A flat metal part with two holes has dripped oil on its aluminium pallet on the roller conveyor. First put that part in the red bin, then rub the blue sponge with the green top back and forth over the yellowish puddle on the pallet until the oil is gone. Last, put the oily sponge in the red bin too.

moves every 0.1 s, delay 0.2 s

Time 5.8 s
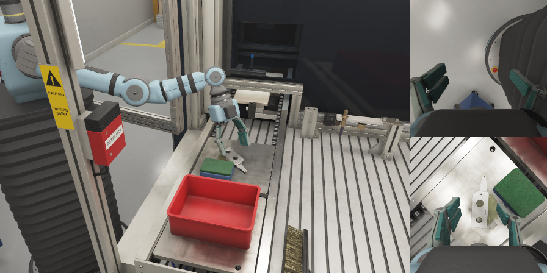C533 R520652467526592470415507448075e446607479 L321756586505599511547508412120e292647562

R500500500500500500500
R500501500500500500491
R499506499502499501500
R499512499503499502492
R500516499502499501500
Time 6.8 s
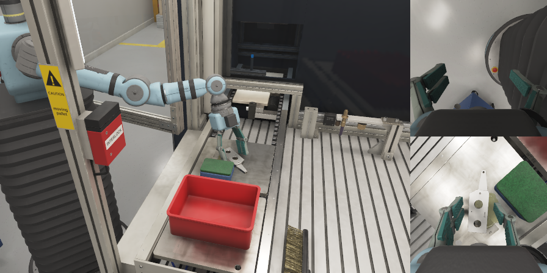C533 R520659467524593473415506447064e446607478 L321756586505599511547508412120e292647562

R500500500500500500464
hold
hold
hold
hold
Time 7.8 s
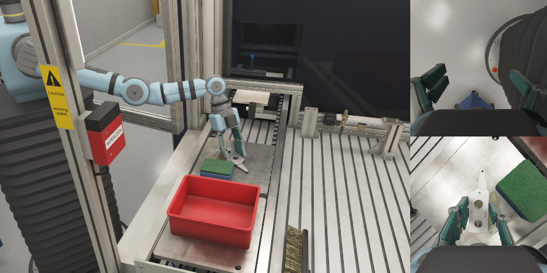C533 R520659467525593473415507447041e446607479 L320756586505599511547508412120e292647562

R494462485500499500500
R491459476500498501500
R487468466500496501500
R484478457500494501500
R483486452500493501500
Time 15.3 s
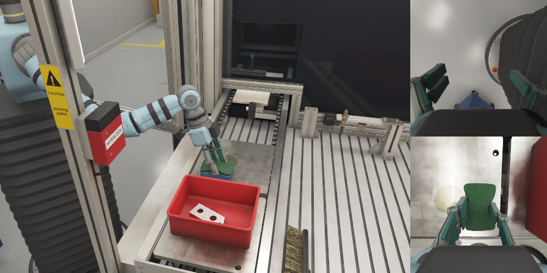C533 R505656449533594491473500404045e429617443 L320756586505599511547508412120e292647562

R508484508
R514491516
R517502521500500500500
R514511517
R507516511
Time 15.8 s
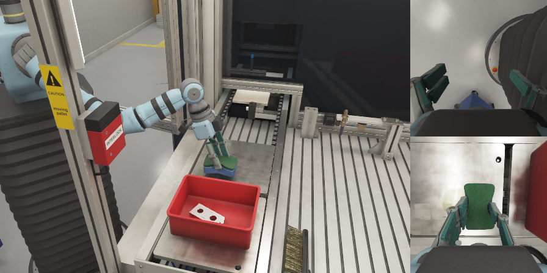C533 R507652451533594491473500404045e433617448 L321756586505599511547508412120e292647562

R507511519
R510505532
R514504541
R513503537
R504503509
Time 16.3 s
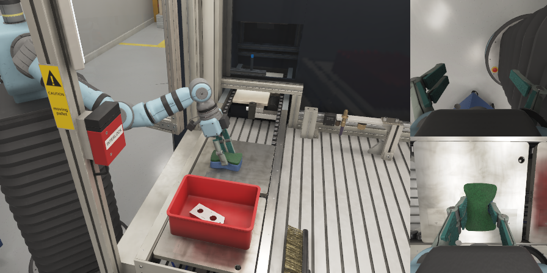C533 R513657464533594491473500404045e438618462 L320756586505599512547508412120e292647562

R493503478
R487503459
R488503460
R497503489
R508503522
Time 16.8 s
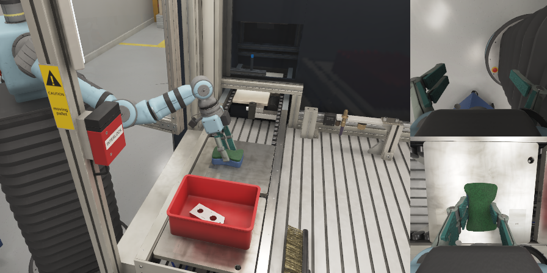C533 R514657465533594491473500404045e437619461 L320756587505599511547507412120e292647562

R513503540
R512502539
R503502510
R493503477
R487503459
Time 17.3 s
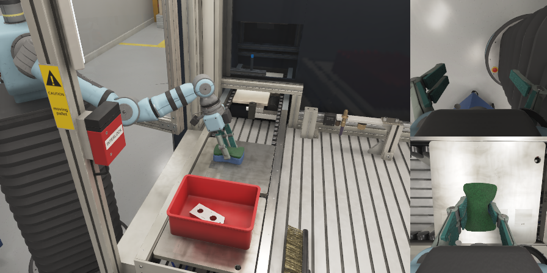C533 R516657472533594490473500404045e440618469 L321756586505599511546508412120e292647562

R488503460
R497503490
R508503523
R513502540
R512502537
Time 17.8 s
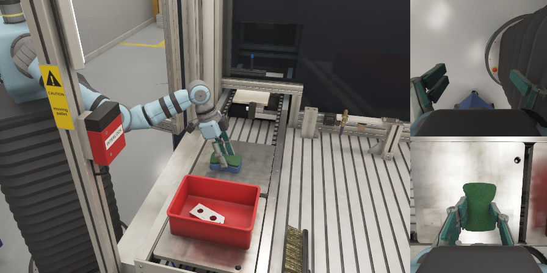C533 R513657460533594491473501404045e436619458 L320756586505599512547508412120e292647562

R503502509
R493503477
R487503459
R487501457
R491490471
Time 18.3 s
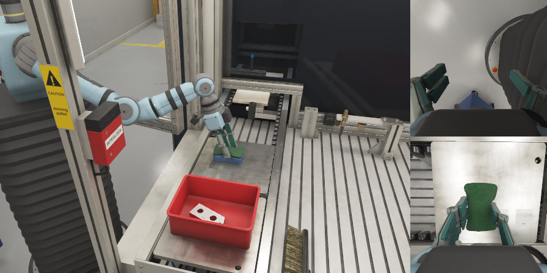C533 R515657469533594490473500404045e439619465 L321756587505599511547507412120e292647562

R496476484
R496465485
R493460479
R491462470
R490468465
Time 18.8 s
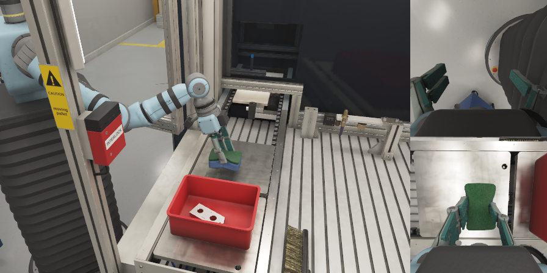C533 R511648454533594491473500404045e436614451 L321756586505599511547508412120e292647562

R491475469
R493482477
R497490489
R499496497
hold
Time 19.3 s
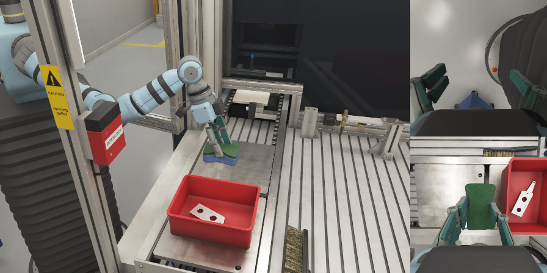C533 R507632438533594491473500404044e435604441 L321756586505599511547508412120e292647562

hold
R496499486
R492499471500501500500
R488499459500502500500
R486499452500504500500
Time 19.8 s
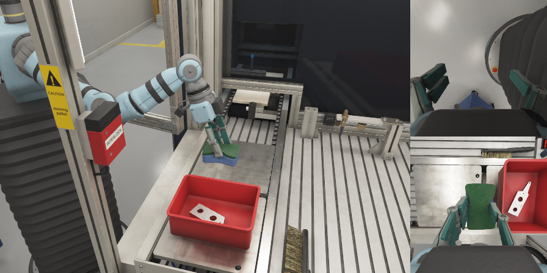C533 R507631436533594491473500404044e434603439 L321756586505599511547508412120e292647562

R485498449500506500500
R485500450499507500500
R488511460499505500500
R492522470499502500500
R496529483499497500500
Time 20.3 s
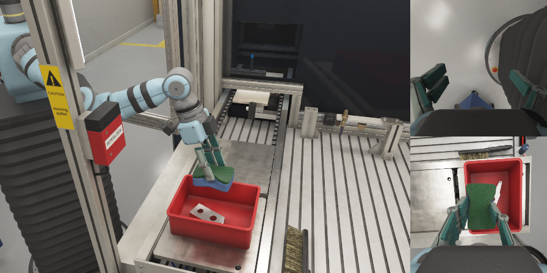C533 R501631410532594489465501406044e426594426 L321756586505599511547508412120e292647562

R498533494499494500500
R500531500499494500500
R500528501499495500500
R500519501500497500500
R500512502
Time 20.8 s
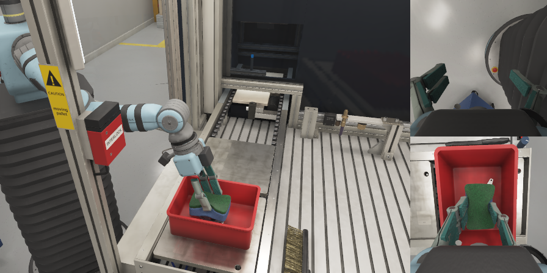C533 R499646401533594490470500404044e422596424 L321756586505599511547508412120e292647562

R500507501
R500506501500500500529
R500506500
R500506500
hold
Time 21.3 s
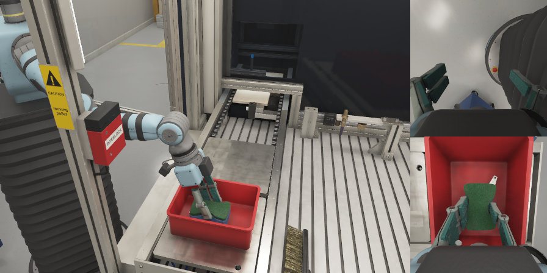C533 R499652401533594491473500404046e422599425 L320756586505599511547508412120e292647562

hold
hold
hold
hold
hold
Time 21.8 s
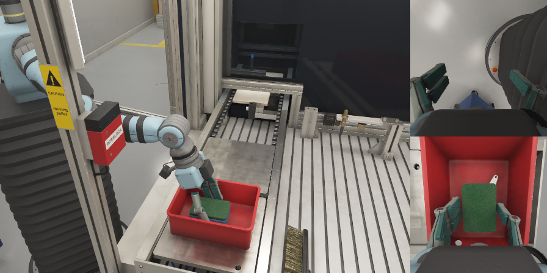C533 R499654401533594491473500404074e422599425 L321756586505599511547508412120e292647562

R500485500500503500500
R500469500500506500503
R498458501500507501500
R496450502500507502515
R491449506502501505500
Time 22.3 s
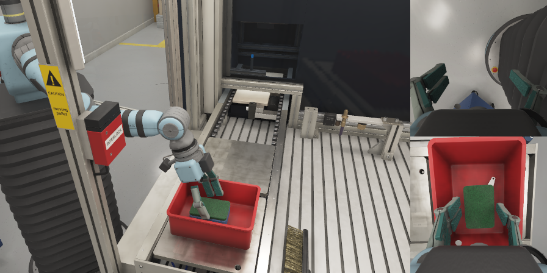C533 R499647401533594489469500405076e422596424 L321756586505599511547508412120e292647562

R487454509503495508516
R486463510503493508500
R488473509503494507500
R493487505502497505500
R497496503
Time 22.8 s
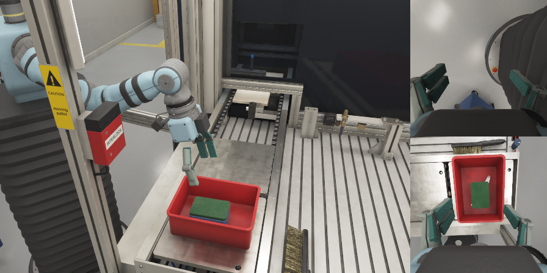C533 R494622404524597492470500405100e428590427 L321756586505599511547508412120e292647562

hold
R500500500
hold
hold
hold
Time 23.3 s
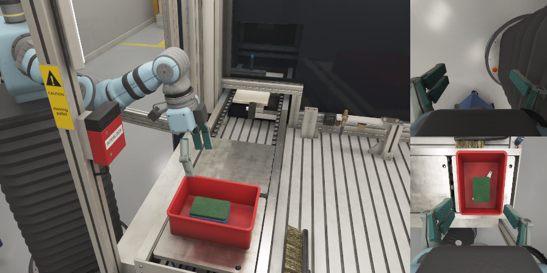C533 R492619406520598494473500404100e431588430 L321756586505599511547508412120e292647562

hold
hold
hold
hold
hold
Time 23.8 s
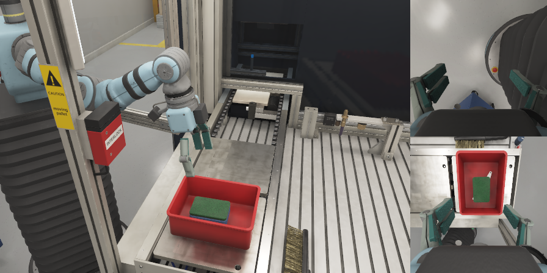C533 R492619406520598494473500404100e431588430 L321756586505599511547508412120e292647562

hold
hold
hold
hold
hold
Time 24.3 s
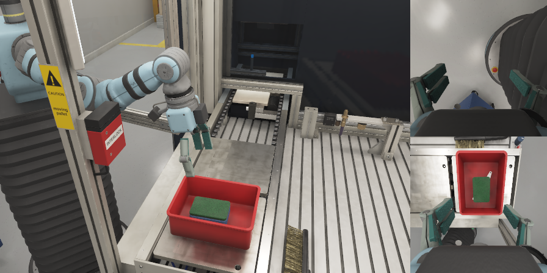C533 R492619406520598494473500404100e431588430 L321756586505599511547508412120e292647562

hold
hold
hold
hold
hold
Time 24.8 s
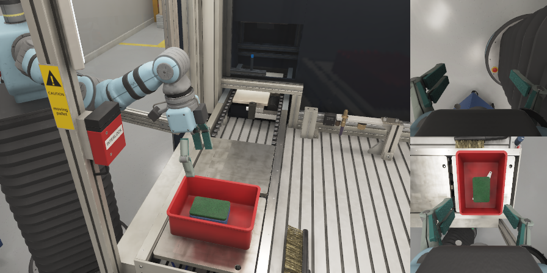C533 R492619406520598494473500404100e431588430 L321756586505599511547508412120e292647562

done
